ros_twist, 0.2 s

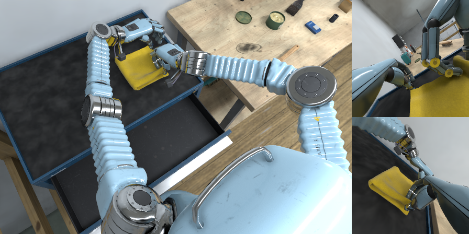R 571 227 1000, -3 -3 -100, 72 69 -5, 21, tips 16 72 127, 25 109 128, 7 110 127, -11 108 123, -28 111 107. L 699 285 984, 14 -25 -96, -72 64 -27, 23, tips 16 -69 126, 25 -109 128, 7 -109 128, -11 -111 122, -28 -113 106. Camera 64 152 1709, 41 -1 -91, 17 -98 9

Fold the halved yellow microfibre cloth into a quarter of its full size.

right_twist: {linear: {x: -0.023, y: -0.022, z: 0.018}, angular: {x: 0.00, y: 0.00, z: 0.00}}
right_gripper: {position: 0.041}
right_thumb: {thumb_x: 0.001, thumb_y: -0.035, thumb_z: 0.003}
right_index: {index_x: 0.001, index_y: 0.017, index_z: -0.001}
right_middle: {middle_x: 0.000, middle_y: 0.017, middle_z: 0.000}
right_ring: {ring_x: 0.000, ring_y: 0.022, ring_z: 0.004}
right_little: {little_x: 0.000, little_y: 0.016, little_z: -0.002}
left_twist: {linear: {x: 0.000, y: -0.002, z: 0.002}, angular: {x: 0.00, y: 0.00, z: 0.00}}
left_gripper: {position: 0.024}
left_thumb: {thumb_x: 0.000, thumb_y: 0.000, thumb_z: 0.000}
left_index: {index_x: 0.000, index_y: 0.000, index_z: 0.000}
left_middle: {middle_x: 0.000, middle_y: 0.000, middle_z: 0.000}
left_ring: {ring_x: 0.000, ring_y: 0.000, ring_z: 0.000}
left_little: {little_x: 0.000, little_y: 0.000, little_z: 0.000}
